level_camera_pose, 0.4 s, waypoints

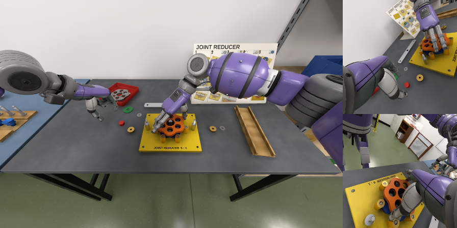R 13 351 304, 1 100 2, -85 2 -52, 96, tips 15 -3 124, 27 143 98, 3 127 121, -10 35 63. L -238 300 306, 0 100 0, -53 0 -85, 28, tips 15 -17 125, 15 -77 126, 6 -43 74, -10 -40 66. Base. Head 0 45. Camera 418, 0 71 71, 100 0 0
R503588326501600502415502448096t500500500i500500500m500500500r500500500 L440575327500600500447500415028t500500500i500500500m500500500r500500500 B500500500 E500500

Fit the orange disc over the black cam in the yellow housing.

R503589326t500503501i500501499m500497501r500500501 L441575327500600500447500415028i500499500r500500499 E501500
